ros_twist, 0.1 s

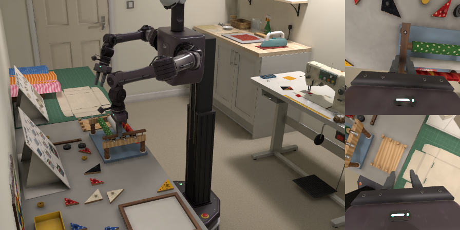R 417 -376 211, 37 21 -91, 50 -87 0, 40. L 450 204 145, 0 0 -100, 3 -100 0, 17. Base. Camera 869 1844 997, -36 -84 -41, -92 39 1

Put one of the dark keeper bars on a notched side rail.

right_twist: {linear: {x: 0.000, y: 0.000, z: 0.000}, angular: {x: 0.00, y: 0.00, z: 0.00}}
right_gripper: {position: 0.040}
left_twist: {linear: {x: -0.004, y: -0.007, z: -0.017}, angular: {x: 0.00, y: 0.00, z: 0.00}}
left_gripper: {position: 0.000}
cmd_vel: {linear: {x: 0.000, y: 0.000}, angular: {z: 0.00}}
